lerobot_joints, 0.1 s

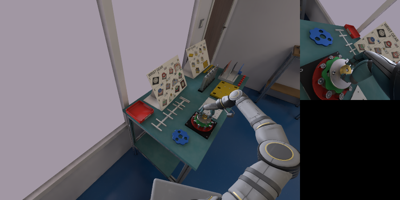R joints 52 70 70 63 -28 71 -76, 568 -70 892, 0 -2 -100, 27 96 -2, 25, tips 15 20 104, 19 58 106, 4 57 105. Torso joints 505. Base. Camera 21 175 1483, 72 15 -68, 20 -98 0
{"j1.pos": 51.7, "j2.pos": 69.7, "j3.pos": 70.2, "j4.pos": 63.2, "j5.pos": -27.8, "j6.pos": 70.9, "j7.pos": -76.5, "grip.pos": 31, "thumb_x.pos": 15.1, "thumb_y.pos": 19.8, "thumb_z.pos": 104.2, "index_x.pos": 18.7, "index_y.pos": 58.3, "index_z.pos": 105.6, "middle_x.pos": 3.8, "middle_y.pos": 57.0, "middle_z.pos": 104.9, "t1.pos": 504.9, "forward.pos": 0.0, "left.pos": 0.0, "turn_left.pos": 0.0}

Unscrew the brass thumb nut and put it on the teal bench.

{"j1.pos": 44.2, "j2.pos": 74.4, "j3.pos": 70.7, "j4.pos": 48.9, "j5.pos": -28.6, "j6.pos": 85.5, "j7.pos": -90.2, "grip.pos": 13, "thumb_x.pos": 12.1, "thumb_y.pos": 34.8, "thumb_z.pos": 100.2, "index_x.pos": 17.6, "index_y.pos": 46.0, "index_z.pos": 102.4, "middle_x.pos": 3.4, "middle_y.pos": 52.6, "middle_z.pos": 103.5, "t1.pos": 505.3, "forward.pos": 0.2, "left.pos": -0.1, "turn_left.pos": 0.0}
